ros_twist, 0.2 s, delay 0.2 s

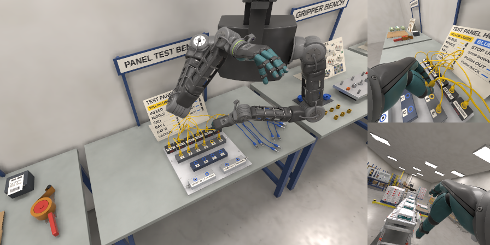R 439 58 738, 47 60 -65, 63 28 72, 96, tips 15 -12 123, 21 106 124, 4 106 125, -13 107 122. L 120 -151 189, -44 -25 -86, -49 87 1, 1, tips 14 -36 123, 18 -58 124, 7 -45 62, -10 -43 56. Base. Camera 1067 -33 1109, -70 -24 -68, -25 97 -9

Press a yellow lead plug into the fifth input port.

right_twist: {linear: {x: 0.000, y: 0.000, z: 0.000}, angular: {x: 0.00, y: 0.00, z: 0.00}}
right_gripper: {position: 0.096}
right_thumb: {thumb_x: 0.000, thumb_y: 0.000, thumb_z: 0.000}
right_index: {index_x: 0.000, index_y: 0.000, index_z: 0.000}
right_middle: {middle_x: 0.000, middle_y: 0.000, middle_z: 0.000}
right_ring: {ring_x: 0.000, ring_y: 0.000, ring_z: 0.000}
left_twist: {linear: {x: 0.005, y: -0.040, z: -0.102}, angular: {x: -0.30, y: 0.60, z: -0.16}}
left_gripper: {position: 0.000}
left_thumb: {thumb_x: 0.007, thumb_y: 0.001, thumb_z: -0.001}
left_index: {index_x: 0.000, index_y: 0.000, index_z: 0.000}
left_middle: {middle_x: 0.000, middle_y: 0.000, middle_z: 0.000}
left_ring: {ring_x: 0.000, ring_y: 0.000, ring_z: 0.000}
cmd_vel: {linear: {x: 0.000, y: 0.000}, angular: {z: 0.00}}
